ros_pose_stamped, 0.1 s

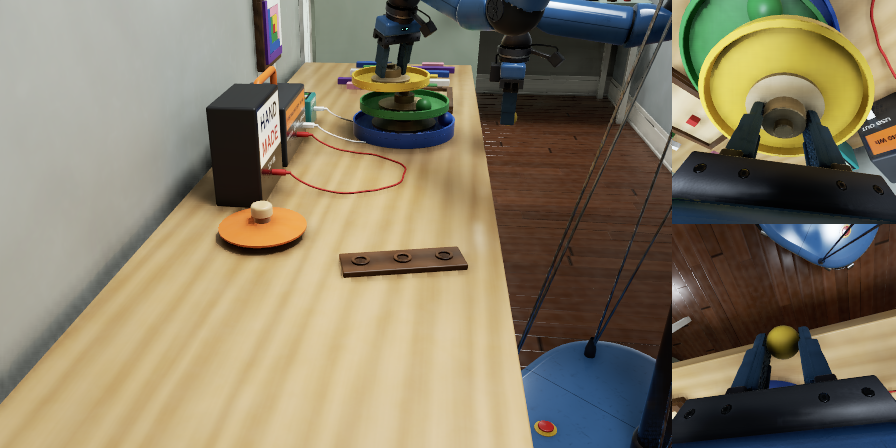R 368 -13 77, 0 0 -100, -57 82 0, 34. L 614 103 159, 25 -6 -97, 22 97 -1, 46. Base. Camera -412 1171 495, 68 -59 -44, -66 -75 -1
right_pose: {position: {x: 0.3682, y: -0.0128, z: 0.0767}, orientation: {x: -0.300, y: 0.954, z: -0.001, w: 0.002}}
right_gripper: {position: 0.0340}
left_pose: {position: {x: 0.6144, y: 0.1030, z: 0.1592}, orientation: {x: 0.111, y: 0.985, z: -0.018, w: 0.129}}
left_gripper: {position: 0.0465}
base: {forward: 0.0000, left: 0.0000, turn_left: 0.000}

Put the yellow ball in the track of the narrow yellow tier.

right_pose: {position: {x: 0.3679, y: -0.0128, z: 0.0769}, orientation: {x: -0.300, y: 0.954, z: -0.001, w: 0.002}}
right_gripper: {position: 0.0243}
left_pose: {position: {x: 0.6094, y: 0.0849, z: 0.1598}, orientation: {x: 0.111, y: 0.985, z: -0.017, w: 0.129}}
left_gripper: {position: 0.0357}
base: {forward: 0.0001, left: -0.0003, turn_left: 0.000}
